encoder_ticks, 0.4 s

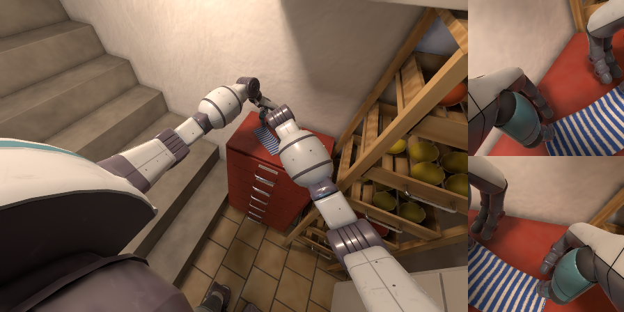R joints 48 2 -50 81 -3 -95 78, 737 101 173, 3 8 -100, 85 -52 -1, 14, tips 21 41 153, 30 75 154, 6 75 154. L joints 51 28 -32 67 60 -66 -24, 823 226 172, -7 -6 -100, -79 61 2, 14, tips 21 -41 154, 30 -75 155, 5 -76 155. Torso joints 568. Camera 93 36 812, 55 29 -78, 47 -88 0
2592,2071,1475,2966,2017,970,2935,14,21,41,153,30,75,154,6,75,154,2628,2362,1682,2811,2726,1296,1780,14,21,-41,154,30,-75,155,5,-76,155,568

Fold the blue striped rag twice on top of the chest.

2590,2074,1462,2974,1994,971,2943,14,21,41,153,30,75,154,6,76,155,2614,2367,1694,2825,2736,1316,1771,14,21,-41,154,30,-75,155,5,-76,155,568
